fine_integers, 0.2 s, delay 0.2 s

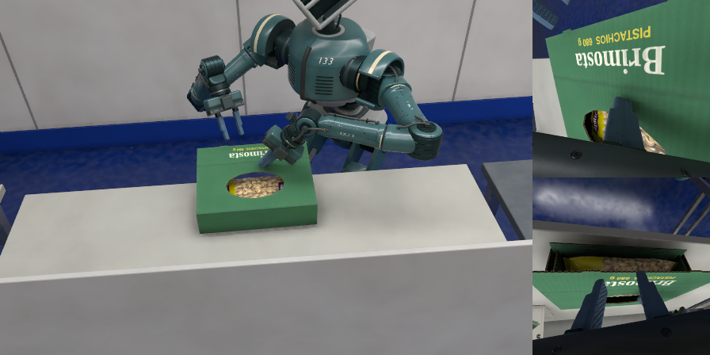R 414 -66 142, 21 53 -82, -93 37 0, 38. L 440 77 116, 31 -56 -77, -37 67 -64, 0. Base. Camera 1321 916 1123, -55 -52 -66, -66 75 -4
41443,-6594,14219,-14627,21485,4618,3790,43989,7693,11609,-6949,27168,-9846,0,0,0,0

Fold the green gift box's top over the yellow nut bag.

41125,-671,12513,-14407,21114,4938,3790,43968,7677,11323,-6945,27176,-9829,5,-5,-11,2
